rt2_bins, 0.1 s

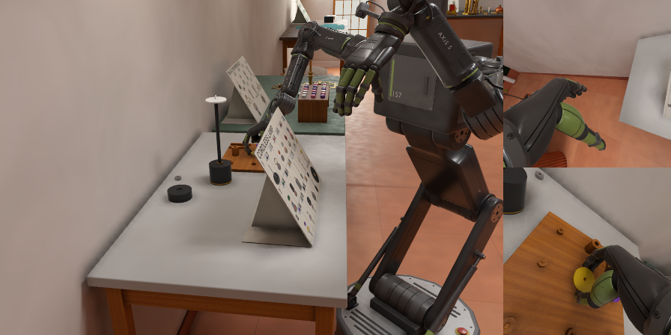R 278 -543 29, 0 0 -100, 61 -80 0, 48, tips 15 15 124, 24 78 125, 6 78 125, -10 40 66, -21 39 60. L 549 215 436, 0 0 -100, -100 0 0, 96, tips 15 12 123, 21 -106 124, 4 -106 125, -13 -107 122, -28 -104 102. Base. Camera 1267 873 708, -51 -76 -40, -82 57 -3

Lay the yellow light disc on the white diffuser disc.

0 128 128 128 128 128 128 174 128 131 127 128 126 128 128 127 127 128 128 126 128 128 126 128 128 128 128 128 128 0 128 128 128 128 128 128 128 128 128 128 128 128 128 128 128 128 128 128
